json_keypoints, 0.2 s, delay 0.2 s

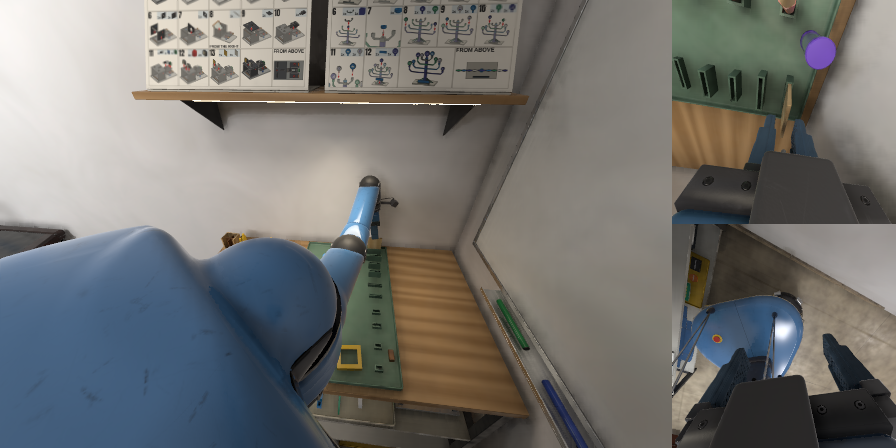R 227 -215 708, 0 0 -100, 0 -100 0, 94. L 588 643 895, 14 -11 -98, 59 81 0, 23. Base. Head 60 35. Camera 74 76 1471, 41 71 -57, 87 -50 0
{"right": {"points": [227.3, -214.7, 827.7, 227.0, -157.7, 707.7, 227.0, -271.7, 707.8]}, "left": {"points": [571.4, 655.6, 1013.2, 600.8, 660.3, 895.0, 575.7, 625.6, 895.2]}, "base": [0.0, 0.0, 0.000], "head": [1.049, 0.611]}

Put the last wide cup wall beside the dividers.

{"right": {"points": [227.3, -214.5, 827.8, 227.1, -157.6, 707.7, 227.1, -271.6, 707.8]}, "left": {"points": [570.5, 656.2, 995.9, 600.4, 661.7, 877.9, 575.3, 627.0, 877.7]}, "base": [0.1, 0.0, 0.000]}
